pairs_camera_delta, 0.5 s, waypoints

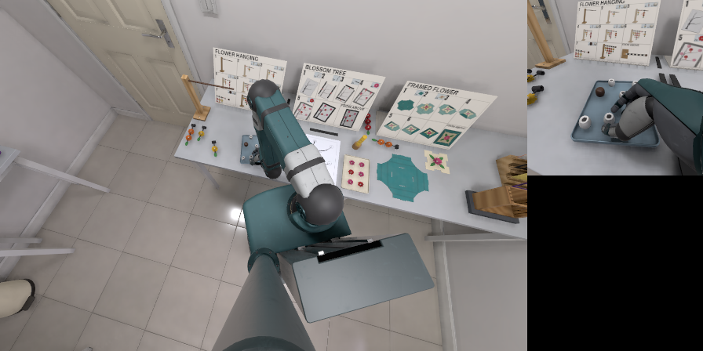R -64 -109 1000, -63 10 77, 29 -89 35, 16, tips 15 25 124, 15 68 125, 6 44 75. Base. Camera 915, 0 -36 -93

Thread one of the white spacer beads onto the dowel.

position x=-2 y=+1 z=+2 rotation rx=+0.0 ry=-0.1 rz=-0.2 grip=-7 thumb thumb_x=+1 thumb_y=+5 thumb_z=+0 index index_x=+0 index_y=-4 index_z=+0 middle middle_x=+0 middle_y=+0 middle_z=+0 | base forward=+0 left=+0 turn_left=+0.0
